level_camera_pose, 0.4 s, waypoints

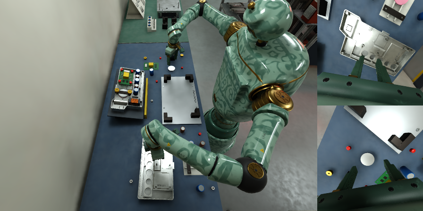R 88 720 856, 1 100 -1, -63 0 -78, 72. L -20 665 189, 0 100 0, 20 0 -98, 32. Base. Camera 819, -1 84 55, 100 1 0
R522680464501600499437500422072 L495666297500600500520500402032 B500500500

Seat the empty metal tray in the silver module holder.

R523693468501600499430500429072 L495678288500600500523500403032
